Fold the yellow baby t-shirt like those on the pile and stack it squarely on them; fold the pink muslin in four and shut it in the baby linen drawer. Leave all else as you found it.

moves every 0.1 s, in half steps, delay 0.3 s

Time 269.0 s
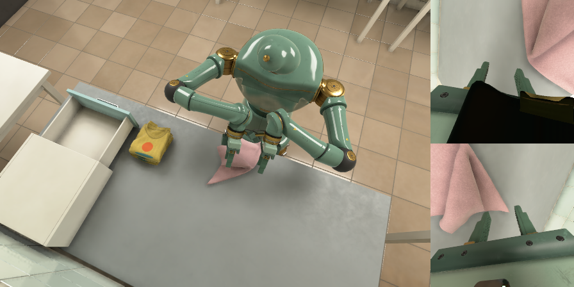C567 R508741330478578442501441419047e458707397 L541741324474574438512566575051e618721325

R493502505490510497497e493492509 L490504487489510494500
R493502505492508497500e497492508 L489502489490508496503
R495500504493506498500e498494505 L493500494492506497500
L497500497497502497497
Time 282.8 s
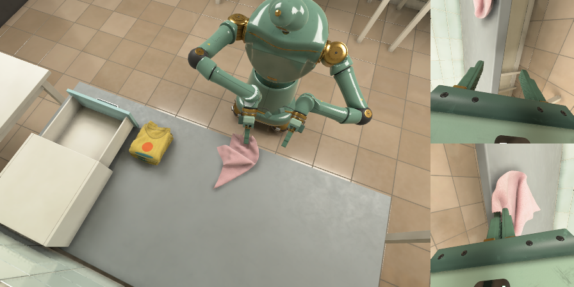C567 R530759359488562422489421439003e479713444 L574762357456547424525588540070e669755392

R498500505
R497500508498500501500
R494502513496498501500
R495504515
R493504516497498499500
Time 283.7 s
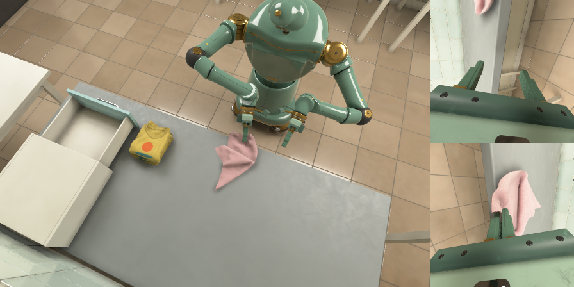C567 R529760362490560421490420441003e476714446 L574762357456547424525588540070e669755392

R499500498500500500523
R502502493
R500506489500500500540
R499508487500500500522
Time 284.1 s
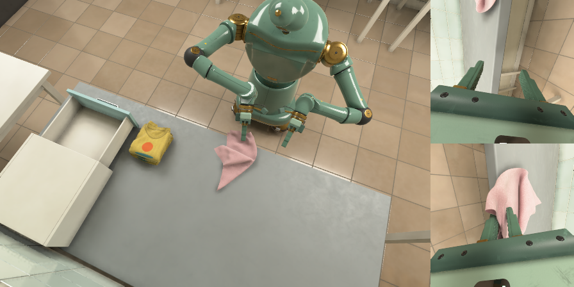C567 R527761364490559420491419442018e474714447 L574762357456547424525588540070e669755392

R499510487500500500522e506504493
R500510489e503500497
R500510494498500501512
R500510500
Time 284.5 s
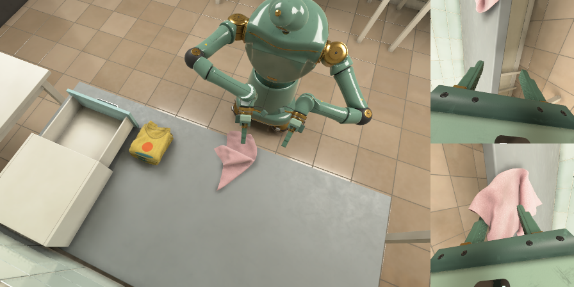C567 R527762362490559420491419442056e475716446 L574762357456547424525588540070e669755392

R500512506500500500500
R501508513
R501504519e494486507
R499502524e497474508
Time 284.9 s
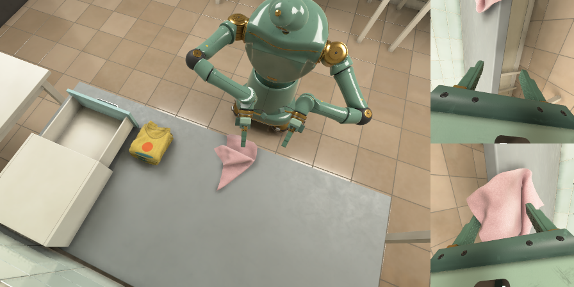C567 R527765360489559420491419442088e476717445 L574762357456547424525588540070e669755392

R498498529500500500503e496466510
R495498532e496470510
R494498533500500500494e494468513
R489496532e495468515
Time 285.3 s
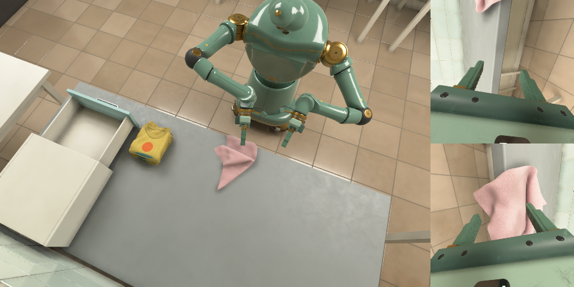C567 R527766364490559420491419442088e475715446 L574762357456547424525588540070e669755392

R487492533500500500491e492470518
R484492530e485474523
R482490526503500501500e485480523
R485490521e488490518
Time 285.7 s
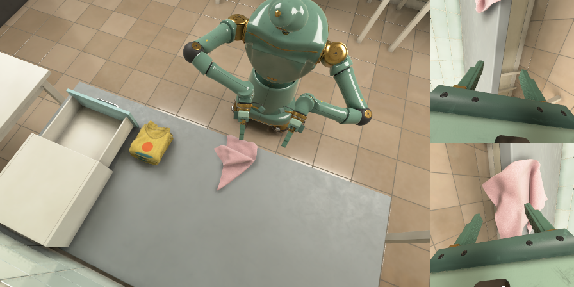C567 R526766370490558419491419443083e474708449 L574762357456547424525588540070e669755392

R489494515e487492516
R493498509500500500500
R498496505498500501503
R501500502500500500500
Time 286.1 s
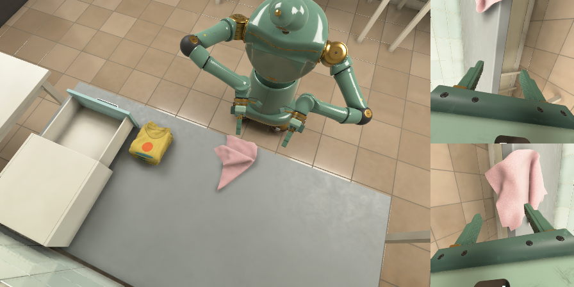C567 R522764376490559420491419442082e471704454 L574761357456547423525588540070e669755392

R500500500500500500495
hold
hold
hold
